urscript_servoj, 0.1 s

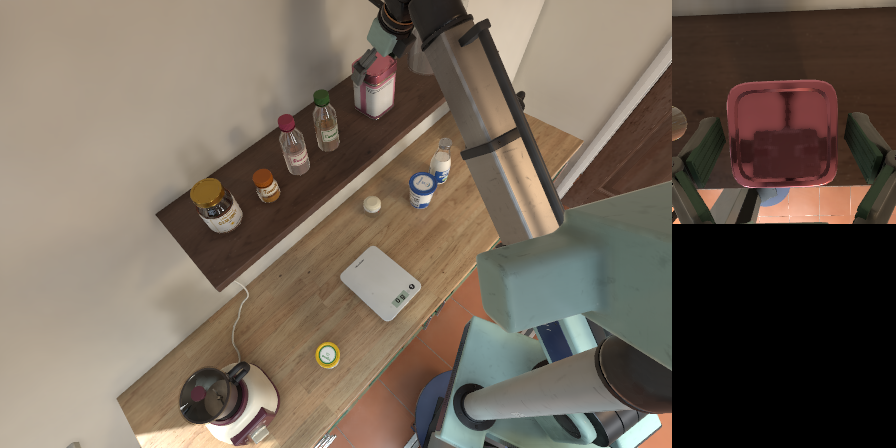R joints -54 127 160 159 6 -102 -12, 447 600 599, 15 39 -91, 94 -35 0, 96. Torso joints 712. Base. Camera -171 347 1060, 43 30 -85, 42 -90 -10
servoj([-0.9512, 2.2084, 0.160, 0.159, 0.1108, -1.7851, -0.2119])
rq_move(1)
set_torso([0.712])
set_base([0.000, 0.000, 0.0000])

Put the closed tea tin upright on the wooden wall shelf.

servoj([-0.9415, 2.2543, 0.160, 0.159, 0.1164, -1.8313, -0.2145])
set_base([0.000, 0.000, 0.0001])
